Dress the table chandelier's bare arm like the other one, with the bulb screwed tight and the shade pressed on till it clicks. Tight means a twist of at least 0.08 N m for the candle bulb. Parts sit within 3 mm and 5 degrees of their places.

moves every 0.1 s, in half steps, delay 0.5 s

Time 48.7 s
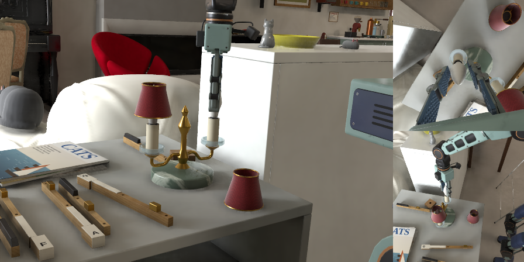C513 R513546538500600500496500400044e539429469

R500500500499394502500
R500500500499394502500
R498498499499392502500
R500498500500394500500
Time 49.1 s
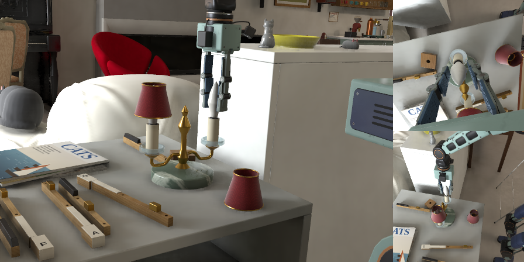C513 R513546539501600500567500426044e544427472

R500500500500394500500
R500500500499396502500
R500500500499394502500
R500498500500392500500
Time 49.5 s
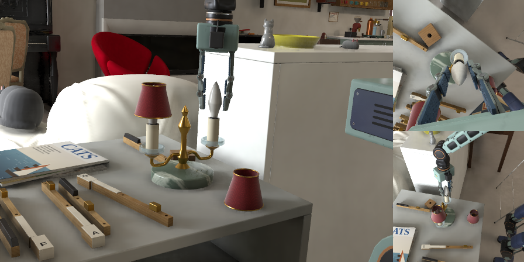C513 R513546539500600500600500498044e551426477

R500500500500394500500
R500500500500394500500
R500500500500392500500
R500500500499392502500
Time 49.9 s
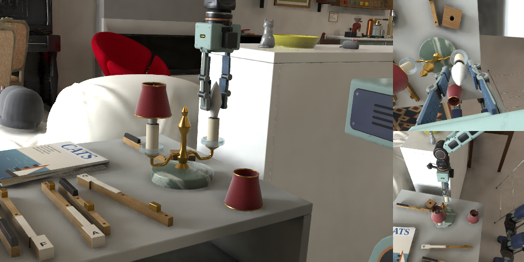C513 R513546539500600500571500571044e557426481

R500500500499396502500
R500500500500394500500
R500500500500392500500
R499500502500394500500
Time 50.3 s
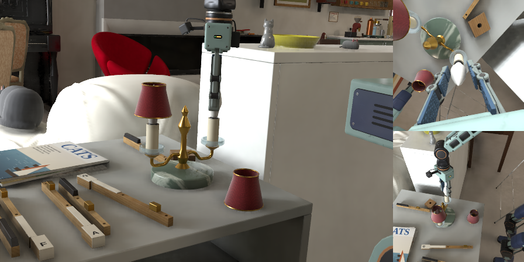C513 R513545539500600500496500600044e562426485

R500500500500396500500
R500500500499418502500
R500500500499462502500
hold
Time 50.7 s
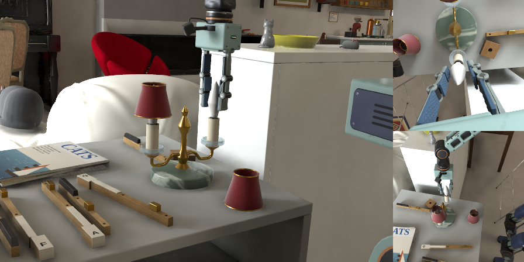C513 R513545538500600500424500565044e568428489

R498500499500500500500
R500500500500500500488
hold
hold
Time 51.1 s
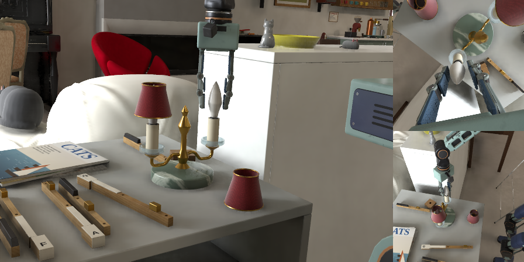C513 R513545539500600500400500497044e573431493

hold
R496500499500524500500
R496500499500564500500
R496500499500592500500
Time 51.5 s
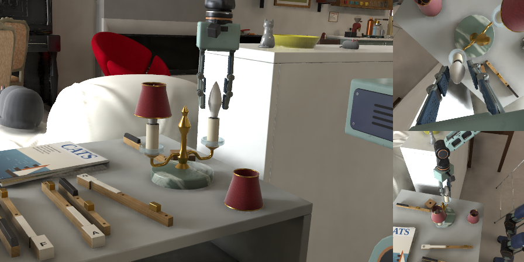C513 R513546539500600500400500492043e574431493

R496500499500602500500
R496500499500602500500
R494500498501604498500
R494500498501600498500
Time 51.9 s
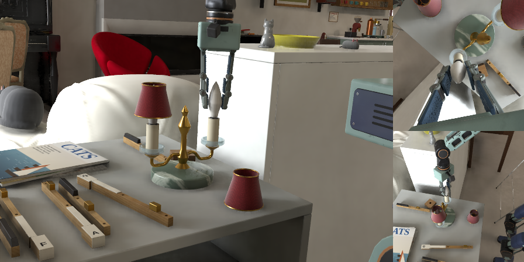C513 R513546539500600500400500500034e573431493

R494500498500602500500
R494500498500604500500
R494500498500604500500
R494500500500602500500
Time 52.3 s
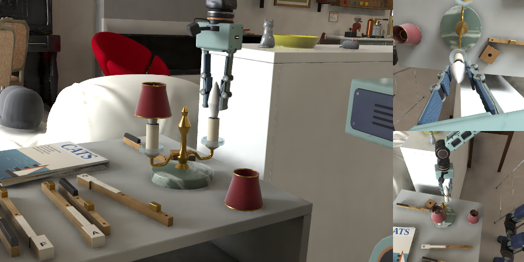C513 R513546539500600500426500567034e569428489

R494500500500602500500
R496500501500604500500
R496500501500602500500
R496500501500600500500
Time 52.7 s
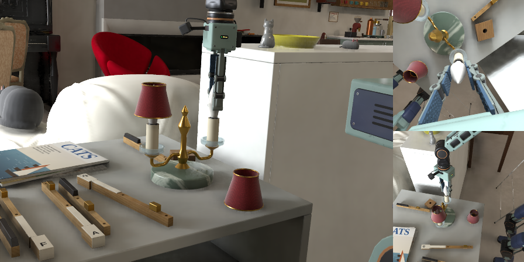C513 R513546539500600500493500600034e563426485

R496500501500602500500
R497500501501602498500
R497500501501604498500
R499500502501602498500
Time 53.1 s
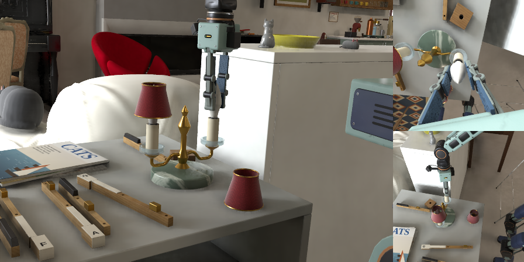C513 R513545538500600500565500576034e557425481

R499500502501604498500
R499500502501600498500
R499500502501602498500
R501500503501594498500
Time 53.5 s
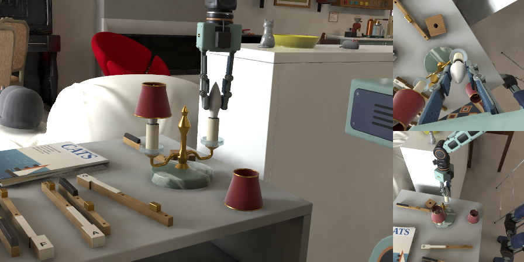C513 R513546538500600500600500510034e551426477

R502500501501582498500
R502500501501572498500
R500500500501564498500
R500500500500556500507
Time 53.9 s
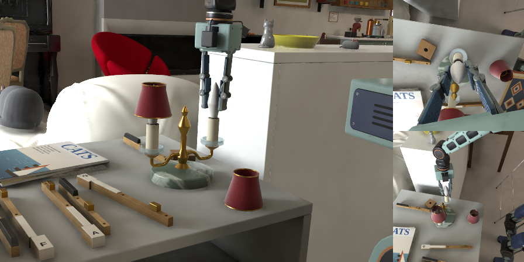C513 R512546538500600500578500437034e546427473

R500502500500548500500
R500502500500536500500
hold
hold
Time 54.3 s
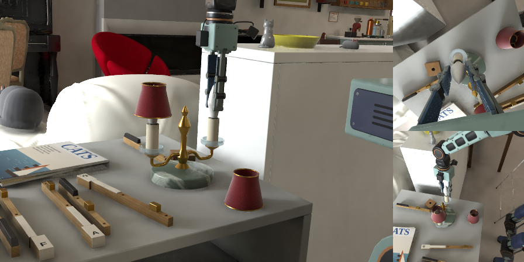C513 R513545539500600500525500403034e541428470

R500500500500502500500
hold
hold
hold
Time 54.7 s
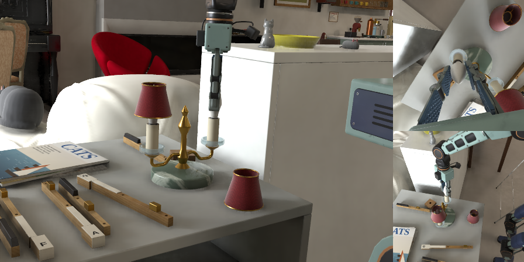C513 R513545539500600500489500401034e539429468

R500500500500502500515
hold
hold
hold
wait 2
